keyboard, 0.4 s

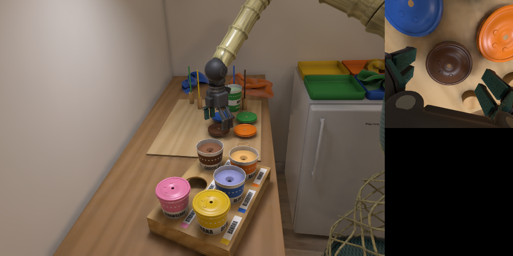R 62 582 1049, 0 100 0, 53 0 -85, 111. Camera 1438, -4 49 87, 100 8 0

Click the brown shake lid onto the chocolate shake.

> f27 s1
